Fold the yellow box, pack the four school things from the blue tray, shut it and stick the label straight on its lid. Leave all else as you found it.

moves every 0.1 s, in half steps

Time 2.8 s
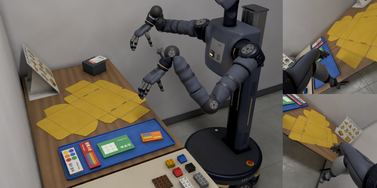C531 R491682683500600500407500463096t515488623i521606624m504606625r487607622l472604602e525676760 L501698574500600500593500538096t515512623i521394624m504394625r487393622l472396602e571709558

hold
R495502496
R477510479497498502500
R448524452493492504500
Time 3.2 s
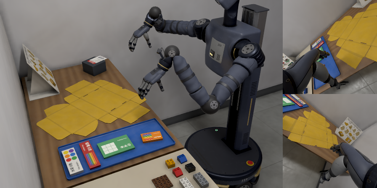C531 R487683680499600498408498461096t515488623i521606624m504606625r487607622l472604602e524677759 L501698575500600500593500538096t515512623i521394624m504394625r487393622l472396602e571709558

R422544426491490508500
R409562409492488510500e462554434
R411576402494488513500e466564424
R428578410497490514500e476560430
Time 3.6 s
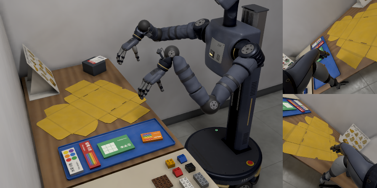C531 R469697660493600493412490453096t515488623i521606624m504606625r487607622l472604602e516687745 L501698574500600500593500538096t515512623i521394624m504394625r487393622l472396602e571709558

R451564431500492512500e487546446
R472538461501494509500e494528468
R490516485
hold
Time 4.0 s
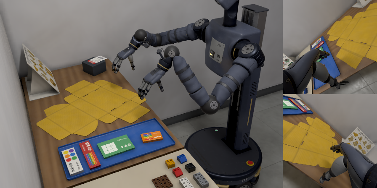C531 R464704653488599493414487450096t515488623i521606624m504606625r487607622l472604602e514694737 L501698574500600500593500538096t515512623i521394624m504394625r487393622l472396602e571709558

hold
hold
R500498500 L500498500
R500488500e501488502 L500488500e500488500
R500472500e501472502 L500472500e502472499
